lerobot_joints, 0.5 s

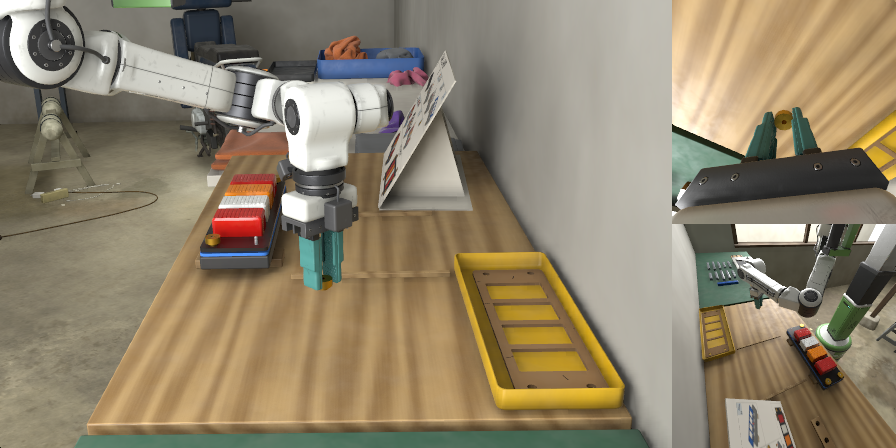R joints -61 70 90 114 -72 -98 -16, 712 12 98, 0 -1 -100, 58 81 -1, 25. Torso joints 473. Base. Camera 937 -939 533, -20 92 -35, 98 20 -3
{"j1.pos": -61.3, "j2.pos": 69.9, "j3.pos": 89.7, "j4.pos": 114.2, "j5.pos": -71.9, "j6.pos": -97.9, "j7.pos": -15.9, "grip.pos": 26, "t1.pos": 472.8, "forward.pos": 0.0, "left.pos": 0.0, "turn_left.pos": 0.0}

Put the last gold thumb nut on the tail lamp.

{"j1.pos": -79.3, "j2.pos": 77.2, "j3.pos": 90.4, "j4.pos": 124.8, "j5.pos": -79.4, "j6.pos": -96.5, "j7.pos": -67.1, "grip.pos": 0, "t1.pos": 472.8, "forward.pos": 0.1, "left.pos": -0.1, "turn_left.pos": 0.0}
